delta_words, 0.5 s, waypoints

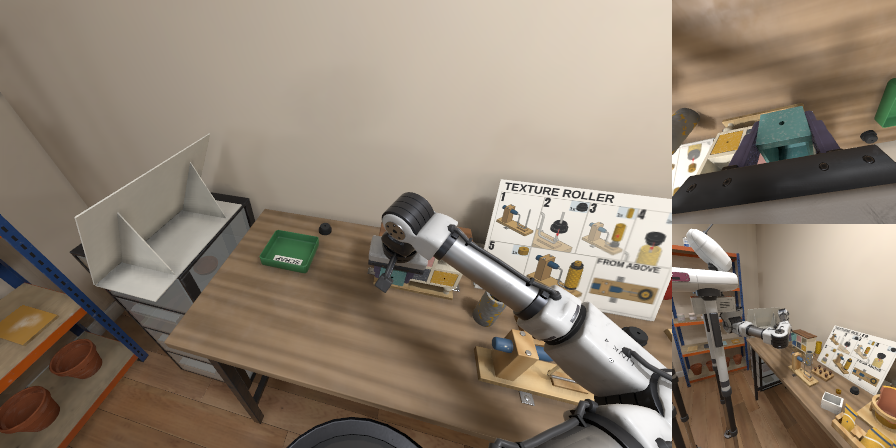R 131 489 389, 6 97 25, -97 0 25, 56. Base. Camera 619, 0 65 76, 100 0 0

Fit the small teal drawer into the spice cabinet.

R right 12 away 46 tipaway 0 open 14 B500500500
